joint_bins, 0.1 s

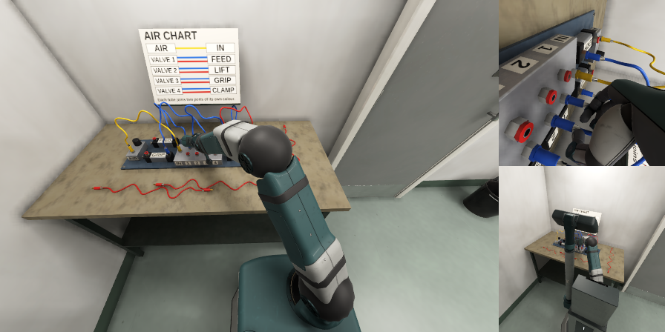R joints -38 36 91 -11 -68, 656 428 943, 83 -6 -56, 8 100 1, 6, tips 18 32 106, 18 63 108, 6 44 76. Torso joints 524. Base. Head 0 49. Camera 19 172 1473, 66 0 -75, -1 -100 0

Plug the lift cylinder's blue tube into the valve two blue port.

126 121 135 128 128 16 128 128 128 128 128 128 128 128 128 128 128 128 128 128 128
